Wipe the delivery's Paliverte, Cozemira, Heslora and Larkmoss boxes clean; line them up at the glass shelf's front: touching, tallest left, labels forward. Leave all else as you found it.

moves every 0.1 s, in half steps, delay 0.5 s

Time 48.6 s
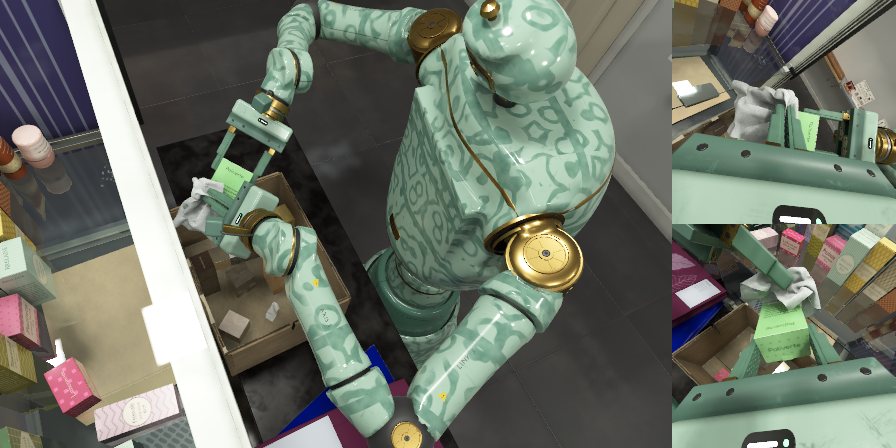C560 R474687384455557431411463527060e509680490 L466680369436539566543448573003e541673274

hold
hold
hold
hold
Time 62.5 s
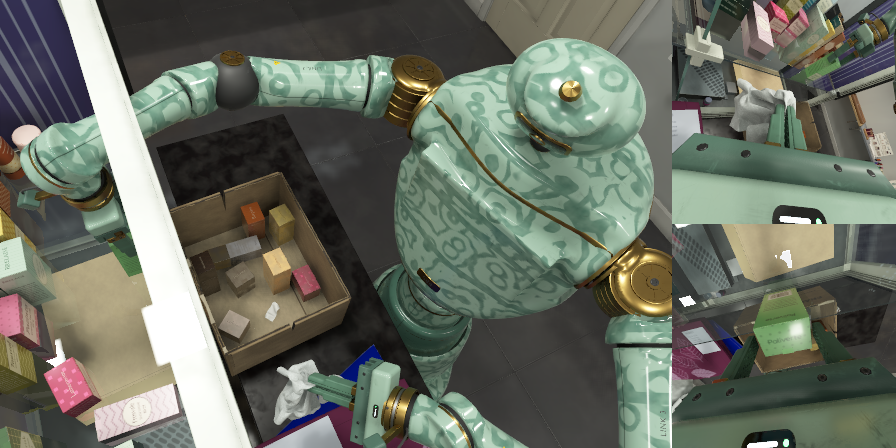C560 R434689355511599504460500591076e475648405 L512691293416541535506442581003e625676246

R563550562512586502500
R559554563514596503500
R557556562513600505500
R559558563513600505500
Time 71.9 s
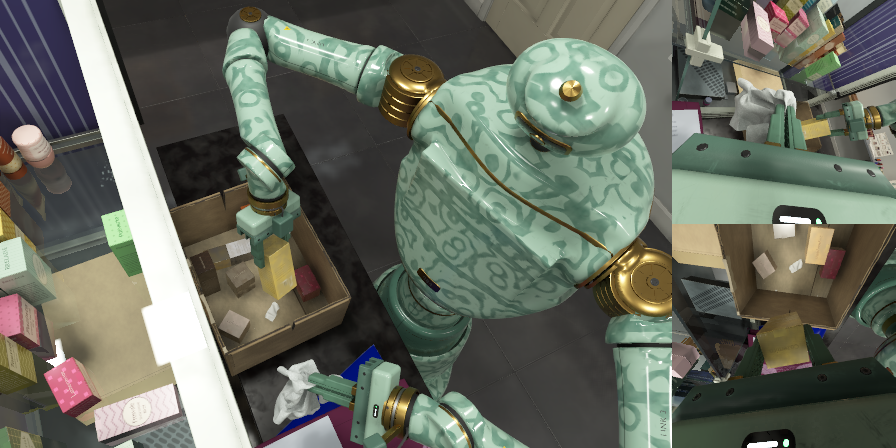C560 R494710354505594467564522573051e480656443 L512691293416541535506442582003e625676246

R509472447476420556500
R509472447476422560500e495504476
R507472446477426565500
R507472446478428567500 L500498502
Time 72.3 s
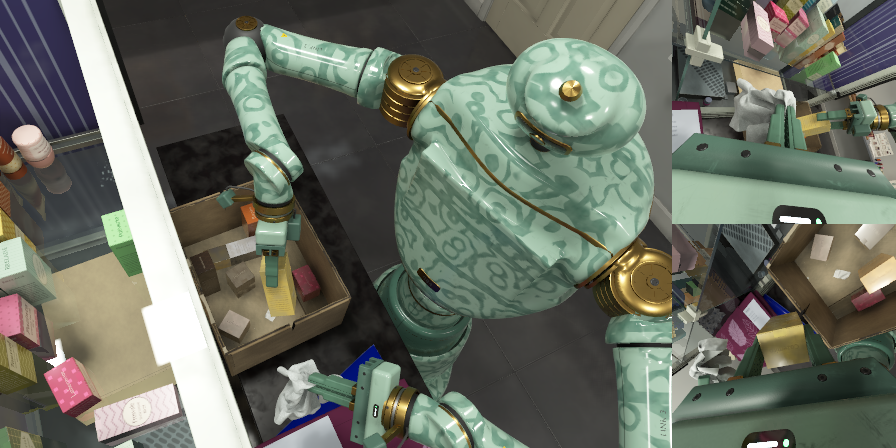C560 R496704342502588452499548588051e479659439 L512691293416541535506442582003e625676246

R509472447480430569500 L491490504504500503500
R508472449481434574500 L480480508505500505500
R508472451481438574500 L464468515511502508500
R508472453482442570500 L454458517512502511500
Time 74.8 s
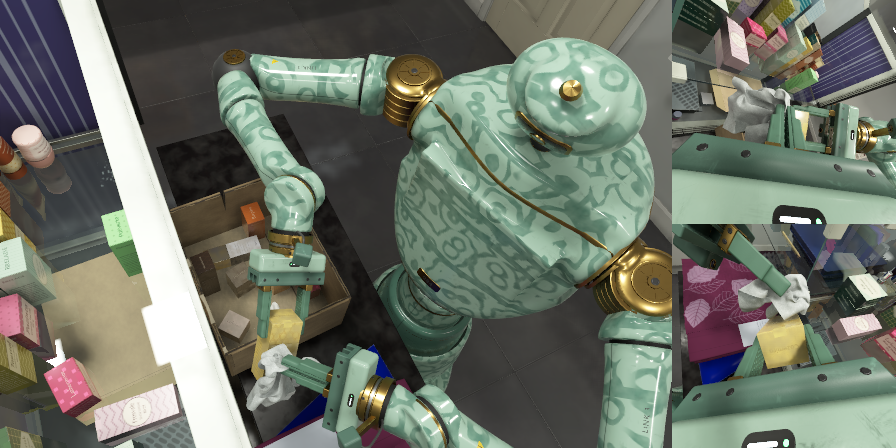C560 R500688311494557418409463480051e475663422 L501681297413529540512435575003e615677248

L502502502
hold
hold
hold
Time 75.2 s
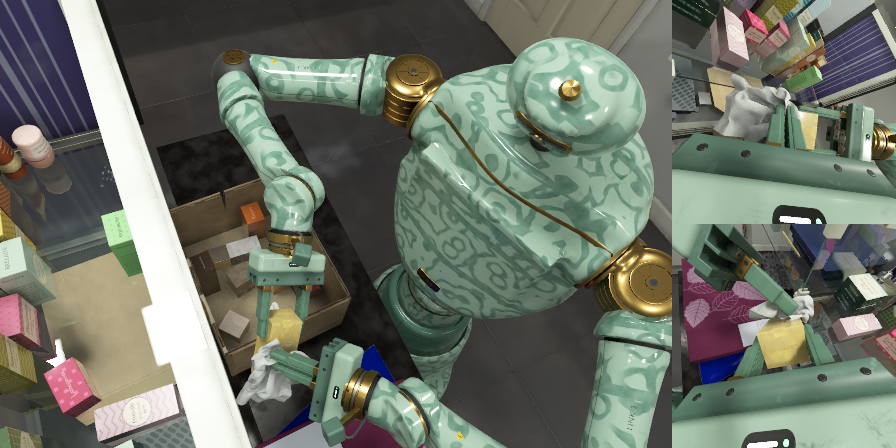C560 R500688311494558418409463480051e476663422 L496687301413530540512435575003e610681251

hold
R502496498498502498500 L512476533
R502496498499504496500 L522462551
R504496499497504493500 L518492522
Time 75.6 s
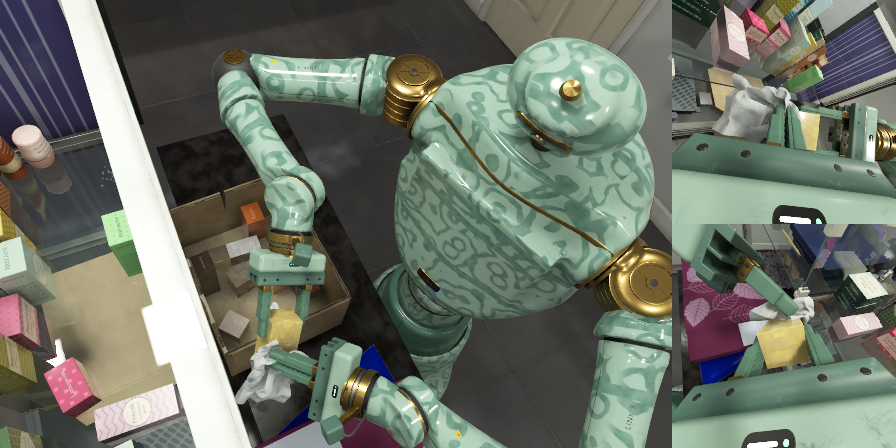C560 R500688312494558419409463480051e475663422 L496687301413530540512435575003e610681251

R502498498498504491500 L506540473
R501496496498506491500 L500568441
R501496496498506491500 L502564441
R504494499497506493500 L509516487
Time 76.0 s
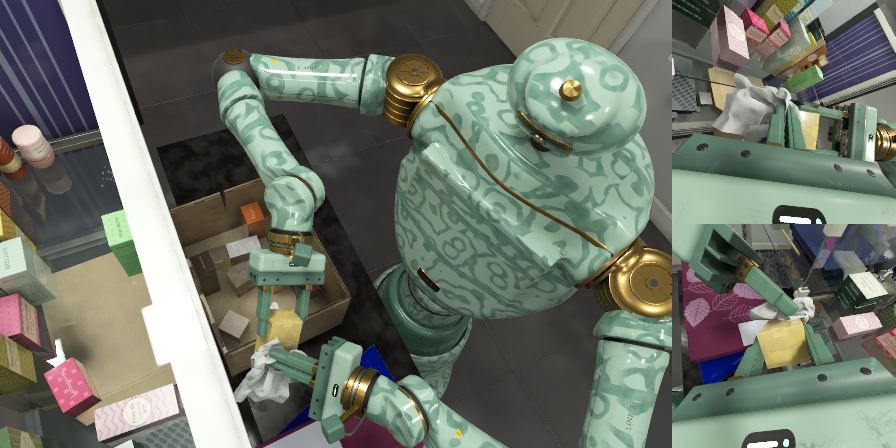C560 R500688311494558419409464481051e475663422 L497686303413530540512435575003e610682251

R502494500497506493500 L514466540
R502496502497504493500 L519440569
R500496500498506489500 L520438565
R500496498497520473500 L519454526
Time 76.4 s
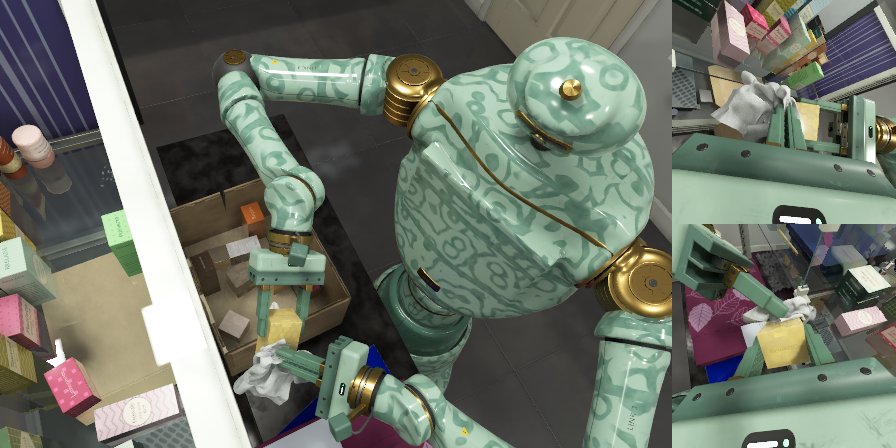C560 R500689311494558419406469485051e476663422 L499690300413530540512435575003e613683251

R501498496495536452500 L515476485496498499500
R502500498496550430500 L505506454492496498500
R502498500494560417500 L493528445491496496500
R500498502493566411500 L487538444491496496500
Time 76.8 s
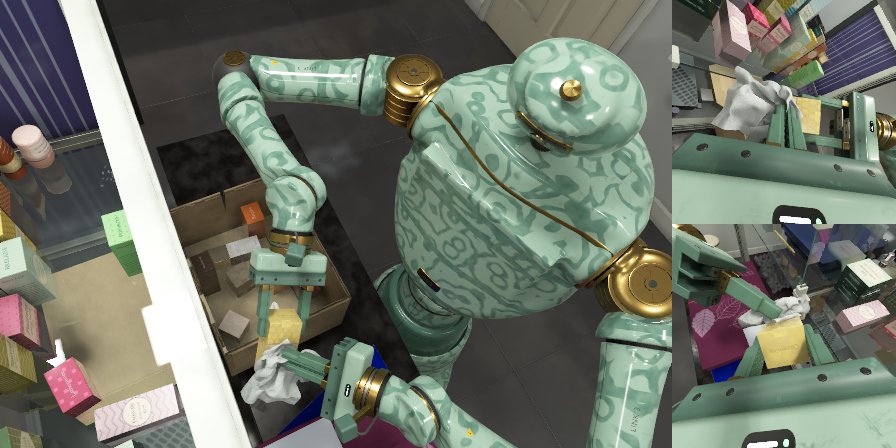C560 R500688312494558419404474488051e476663422 L502687304413530540512435575003e614683251

R500500502495564411500 L488536449490494498500
R502500500496552428500 L488532467492496498500
R502498500498536451500 L490526490
R500498500497520473500 L504518511
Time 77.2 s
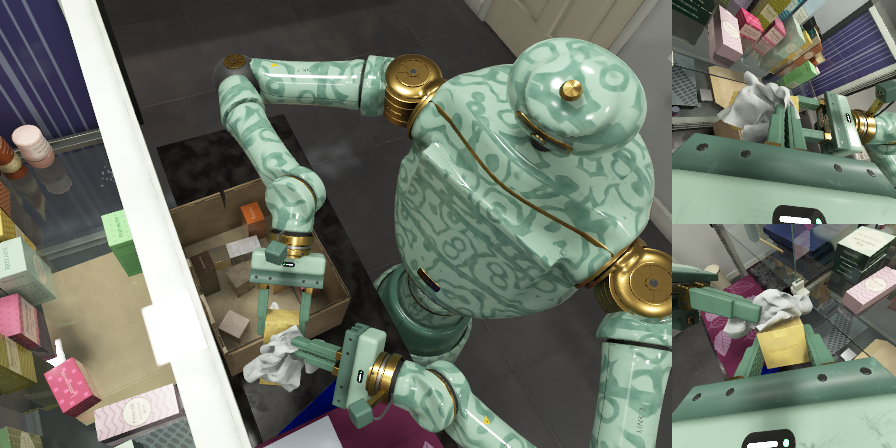C560 R500688311494558419401506511051e476666422 L504682303413531537511437577003e615680249

R500498500498508489500 L524512523
R504496499497502495500 L533508527
R504494499496502497500 L530504524
R502494498496502497500 L505494515
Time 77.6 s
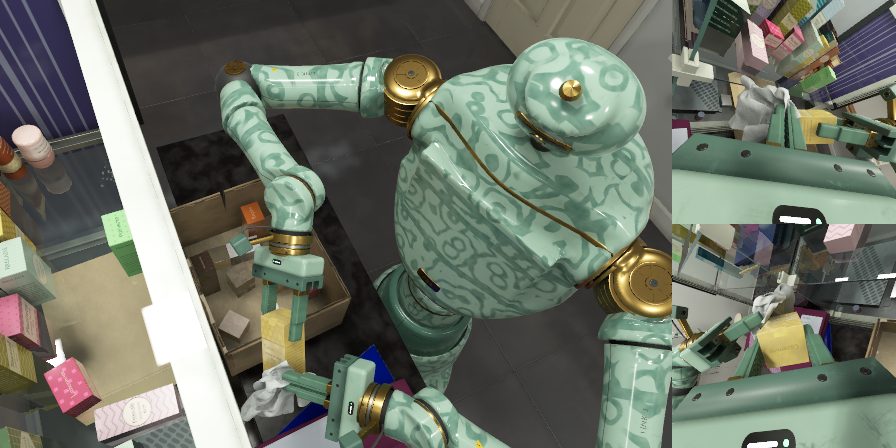C560 R500688311494558419435560547051e476669422 L501690293412535533507442581003e616680249

R500496498496502497500 L479484504
R502496498497502495500 L464480499
R504496499497500495500 L466482497
R506496499497500495500 L490490508
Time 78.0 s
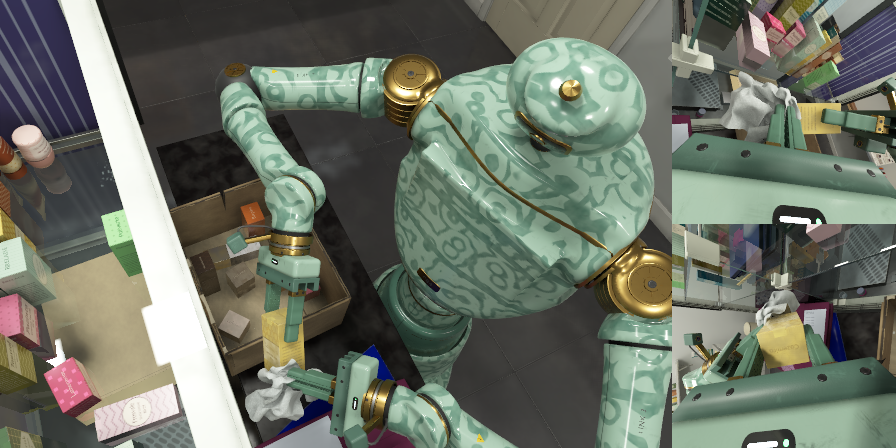C560 R500689312494559419448567553051e476670421 L504693296412536532507443582003e619683250

R507496497497500495500 L518498520500498500500
R504496499497500495500 L533504527
R502494498496500497500 L531502527
R502496498496502497500 L505496515
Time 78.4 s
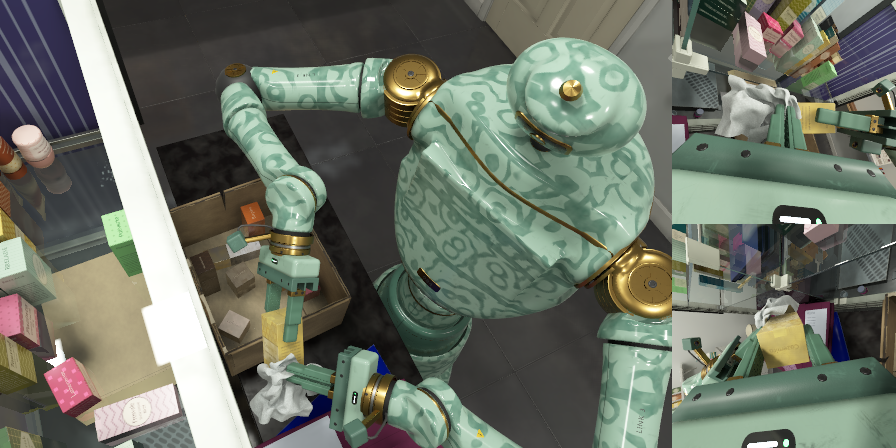C560 R499688312493558419451569554051e476670421 L502690297412536532507443582003e616682250

R502496498497502495500 L478488506e476484499
R502498498499502496500 L461482500e463478501
R502496498497500495500 L463482501
R505496497496500497500 L490490510
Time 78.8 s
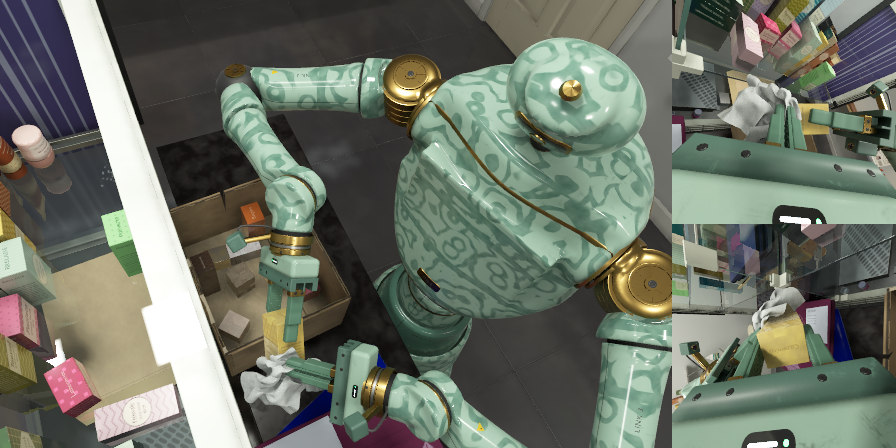C560 R500689312494558419454570554051e476670421 L504689299412536531506443582003e616683250

R507496497496500497500 L518500520
R506494499498502498500 L536504526
R504494499497504493500 L536502524
R500494498495516474500 L527490507
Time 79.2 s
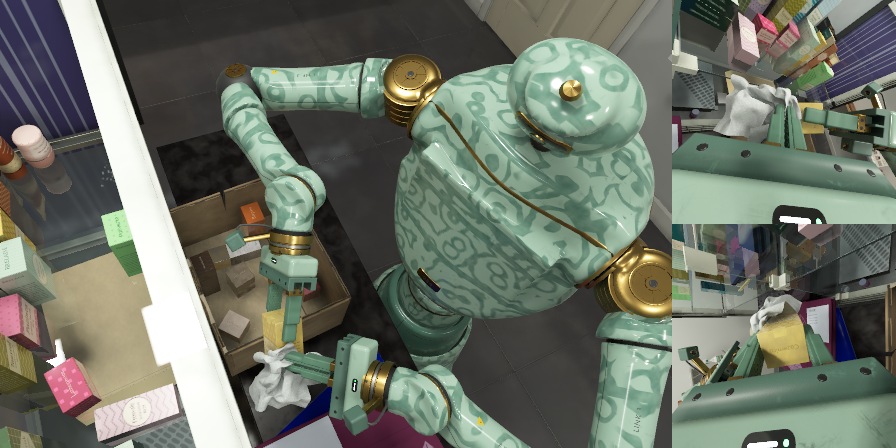C560 R499689312493558419458572555051e477670421 L502687300412536531506443582003e613681250

R500496498495534454500 L516478491498500498500
R500498498495550432500 L502476482495498497500
R502500498494560417500 L491482484494498499500
R500498500494566409500 L482486486494498499500
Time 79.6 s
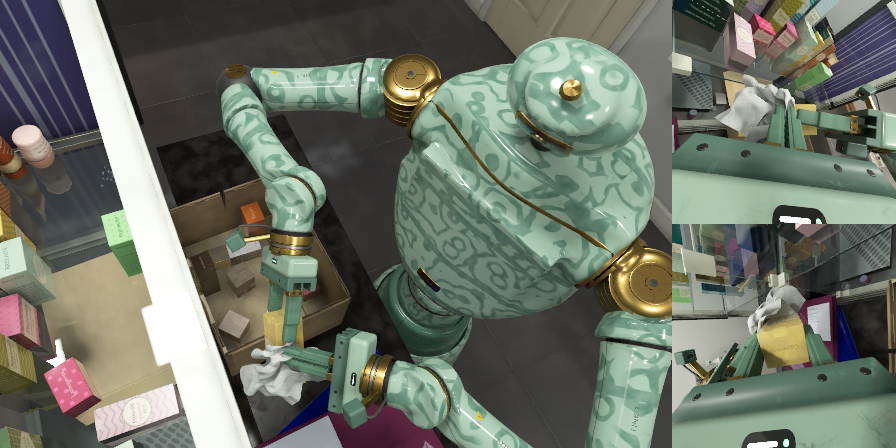C560 R500689312494558419460573556051e477671421 L503686303412536531506443582003e613682250

R502498502496564409500 L480490488494498499500
R502498502496550428500 L480502500496498499500
R502500500498536451500 L477516512498498500500
R500500500499518475500 L485516513
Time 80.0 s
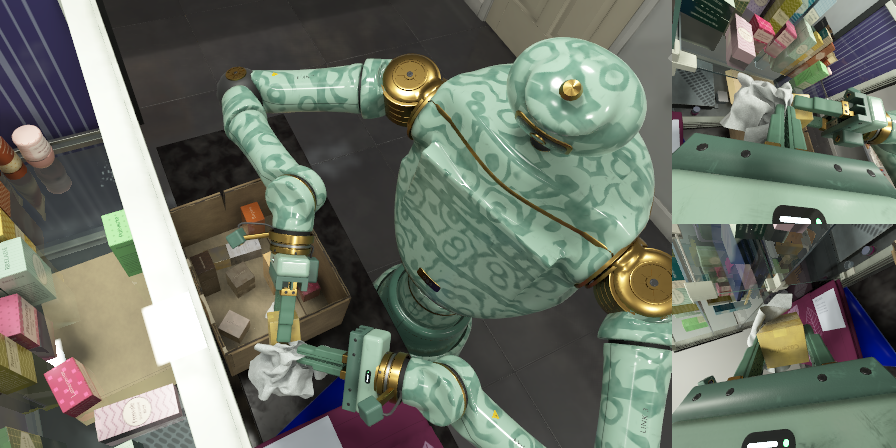C560 R500688311494558419497581558051e477673421 L507683301412537530505444583003e615679249

R500498500498506491500
hold
hold
hold
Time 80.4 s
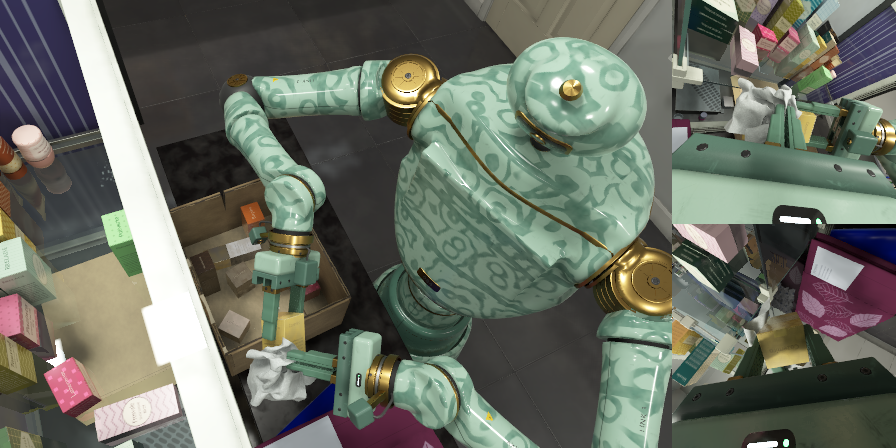C560 R500688311494558419566564540051e478676421 L502681300412539528503447585003e612677249

hold
hold
R507494497498500498500 L502488539
R504494499497502493500 L507478565
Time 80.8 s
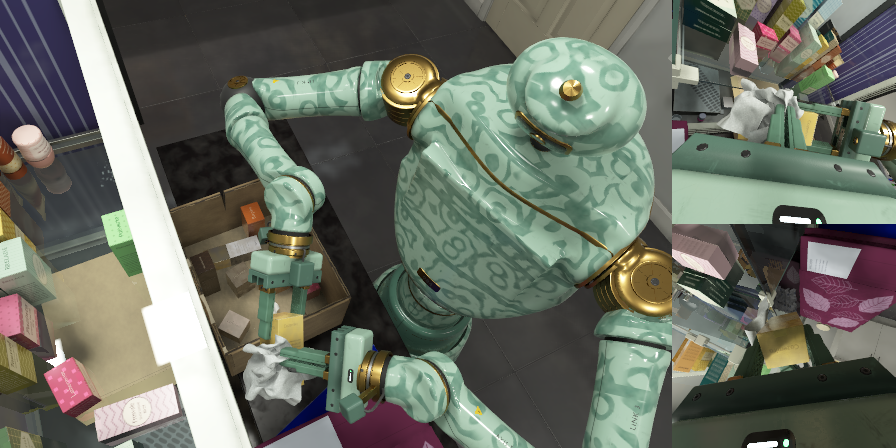C560 R499689312494558419576555534051e478677420 L501683301412539527503448585003e610679250

R504494499495504493500 L509498526
R504496499497504493500 L509530463
R505496497499504494500 L513550423
R505494497497504493500 L513546427
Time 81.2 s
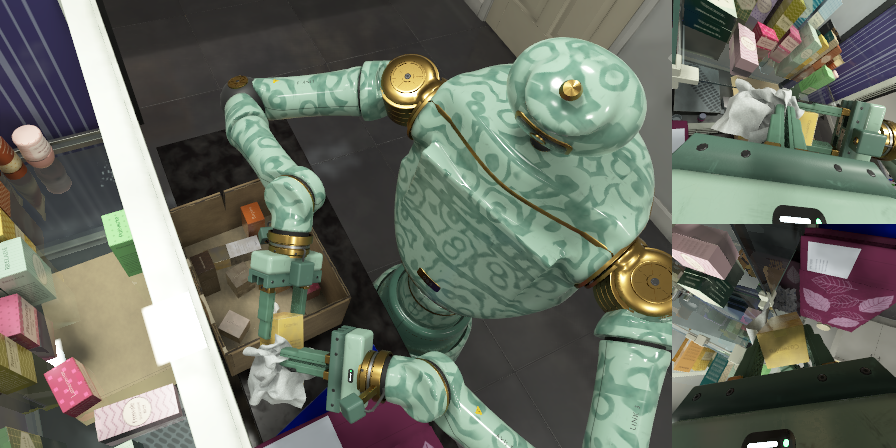C560 R499689312493558419576556534051e478677420 L501683301412539527503448585003e610679250

R504494501495504493500 L509514486
R504494503496502491500 L504482550
R502494502498502491500 L503464586
R502496498496506489500 L504462582
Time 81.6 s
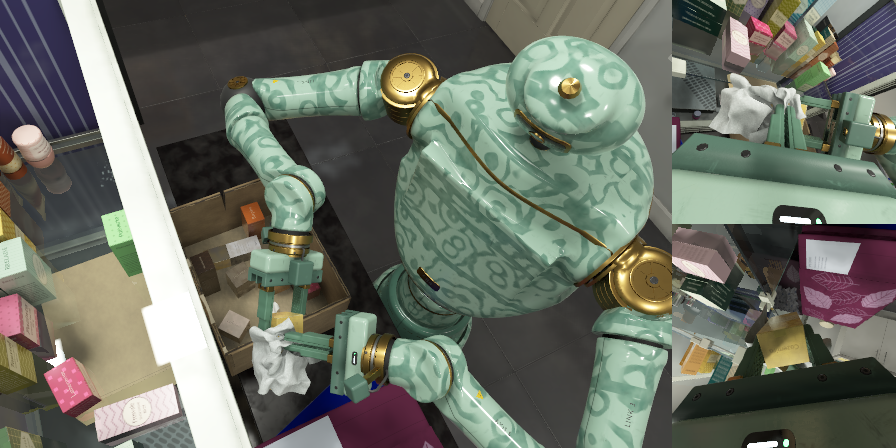C560 R499689312493558419580552530051e478677420 L502683304412539527503448585003e609680251

R505496497495518473500 L507468534
R504496499495534452500 L510476482502502500500
R502498498495550432500 L499492443504502501500
R502500498495560415500 L486508428506504501500e534482484
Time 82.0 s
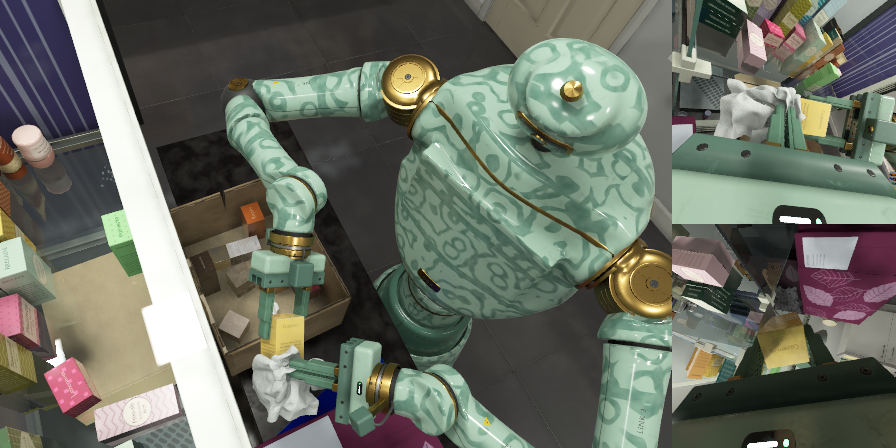C560 R500689312493558419584548527051e478677420 L504687300412539527503448585003e614681250

R500500500494566409500 L474520427508504502500e525486489
R500500502495564411500 L470524437
R502498500496552428500 L471530463504502503500
R502498500498536449500 L477532493
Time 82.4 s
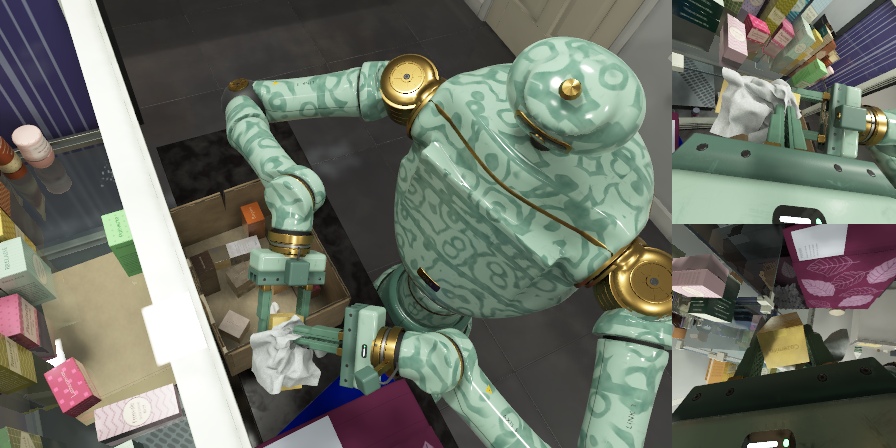C560 R500688312494557418594530514051e479679420 L505680307412539527503447585003e609679250

R500500502497520473500 L495530513502500500500
R502496500496506489500 L516526522
R506494499497500495500 L528526524
R505492497496500497500 L526522524
